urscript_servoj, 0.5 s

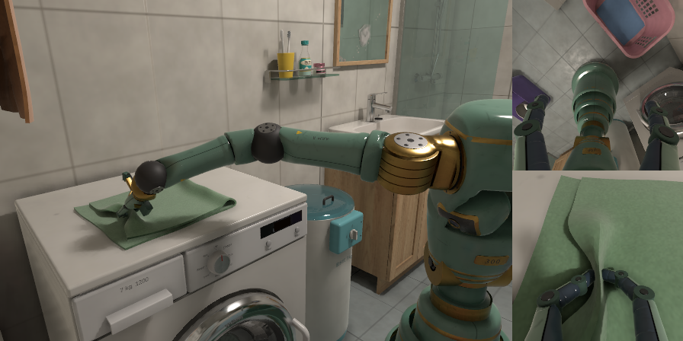R joints 82 115 -98 51 -118 60 -14, -31 -761 865, -45 -58 -68, -82 57 6, 2, tips 0 -6 94, 0 7 95. L joints 101 18 -66 104 -82 113 -1, 358 -3 956, 0 0 -100, 0 -100 0, 83, tips 0 50 96, 0 -49 97. Torso joints 246. Camera 711 -394 1204, -95 -8 -30, -7 100 -3
servoj([1.4367, 2.0075, -1.7165, 0.8979, -2.0589, 1.0459, -0.2412]) # right
rq_move(249) # right
set_thumb([0.000, -0.006, 0.094]) # right
set_index([0.000, 0.007, 0.095]) # right
servoj([1.7575, 0.3076, -1.1583, 1.8199, -1.4282, 1.9713, -0.0227]) # left
rq_move(0) # left
set_thumb([0.000, 0.050, 0.096]) # left
set_index([0.000, -0.049, 0.097]) # left
set_torso([0.246])

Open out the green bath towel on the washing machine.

servoj([1.4066, 1.9063, -1.7046, 0.8340, -2.0944, 1.0280, -0.1968]) # right
rq_move(255) # right
set_thumb([0.000, 0.016, 0.077]) # right
set_index([0.000, -0.025, 0.067]) # right
